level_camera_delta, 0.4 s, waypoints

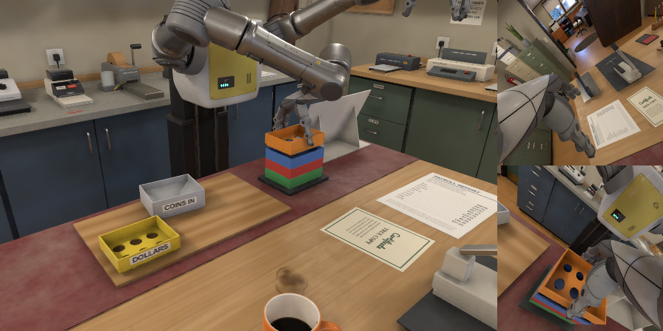R 123 371 1002, 2 100 0, -64 1 77, 96, tips 9 -6 134, 25 106 135, 7 106 135, -11 107 132. L 414 52 954, 0 100 0, -67 0 75, 104, tips 9 10 133, 25 -112 135, 6 -113 135, -11 -113 131. Camera 505, 0 42 91, 100 -1 0

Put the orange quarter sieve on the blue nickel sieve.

R502507498500499500485t500539502i499478502m500486500r500495501 L500500500500500500500
